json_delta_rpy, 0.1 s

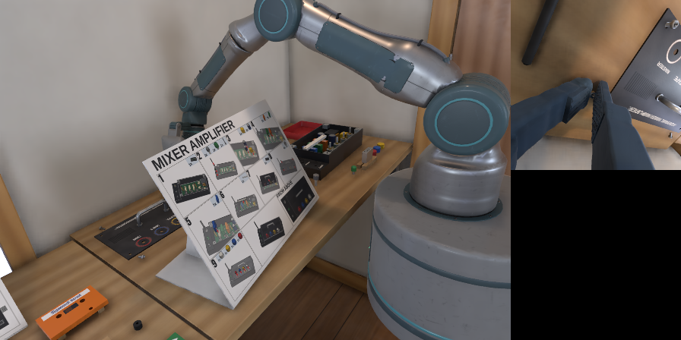R 688 120 816, -8 32 -94, -23 91 33, 7. Base. Camera -46 691 1282, 58 -69 -43, -78 -62 -7

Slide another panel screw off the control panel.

{}
